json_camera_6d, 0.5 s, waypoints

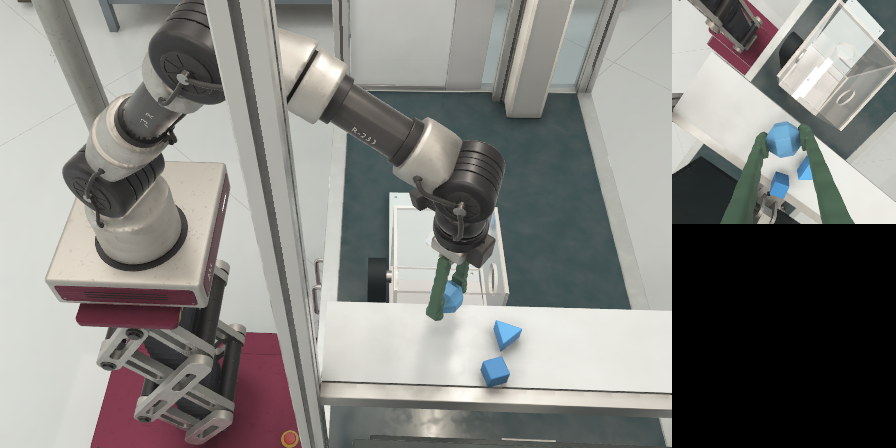R 165 108 976, 4 60 80, 66 -61 44, 44. Camera 1232, -3 -61 -79
{"arm": {"position": [0.165, 0.108, 0.976], "rotation": [-0.752, -0.509, 0.419, 0.658, -0.614, 0.436], "gripper": 0.044}}

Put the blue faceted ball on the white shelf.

{"arm": {"position": [0.160, 0.145, 0.974], "rotation": [-0.751, -0.506, 0.425, 0.660, -0.610, 0.439], "gripper": 0.030}}
